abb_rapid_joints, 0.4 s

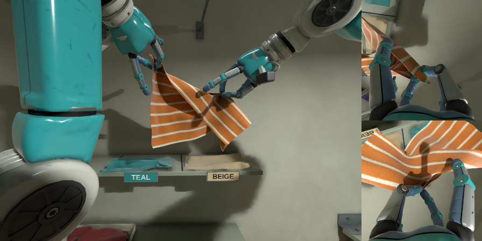R joints 71 56 -42 115 66 -60 34, 528 -101 1408, 65 58 -49, 37 33 87, 0, tips 0 -7 121, 76 0 122, 0 4 119, -76 0 122. L joints 60 -10 -5 127 -11 -112 -90, 489 94 1471, 93 -21 -31, 25 96 11, 0, tips 0 5 120, 75 0 122, 0 -3 119, -81 0 120. Torso joints 674. Base. Head 3 2. Camera 167 5 1339, 100 5 -4, 5 -100 0
T_ROB_R: MoveAbsJ [71.4,56.5,-41.8,115.4,65.9,-60.1,34.2], vmax, fine, tool0;
T_ROB_R: g_MoveTo 0.0;
T_ROB_R: Set_thumb [0.0,-7.1,120.9];
T_ROB_R: Set_index [75.6,0.0,121.5];
T_ROB_R: Set_middle [0.0,4.4,118.7];
T_ROB_R: Set_ring [-75.6,0.0,121.7];
T_ROB_L: MoveAbsJ [60.1,-9.5,-5.2,127.0,-11.2,-112.5,-90.0], vmax, fine, tool0;
T_ROB_L: g_MoveTo 0.0;
T_ROB_L: Set_thumb [0.0,5.0,120.3];
T_ROB_L: Set_index [75.4,0.0,121.8];
T_ROB_L: Set_middle [0.0,-3.0,118.7];
T_ROB_L: Set_ring [-80.6,0.0,120.2];
Set_torso [674.2];
Set_base [0.0,0.0,0.0];
Set_head [3.0,2.1];

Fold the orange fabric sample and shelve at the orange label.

T_ROB_R: MoveAbsJ [68.8,55.3,-41.2,108.4,75.8,-52.1,17.1], vmax, fine, tool0;
T_ROB_R: Set_thumb [0.0,15.8,102.2];
T_ROB_R: Set_index [76.4,0.0,121.0];
T_ROB_R: Set_middle [0.0,-23.6,93.3];
T_ROB_R: Set_ring [-75.5,0.0,122.1];
T_ROB_L: MoveAbsJ [61.8,-6.3,-0.7,127.9,3.8,-114.9,-90.3], vmax, fine, tool0;
T_ROB_L: Set_thumb [0.0,-16.9,102.2];
T_ROB_L: Set_index [75.5,0.0,122.3];
T_ROB_L: Set_middle [0.0,24.7,91.9];
T_ROB_L: Set_ring [-84.0,0.0,117.5];
Set_base [-0.1,0.0,0.0];
Set_head [3.0,2.2];
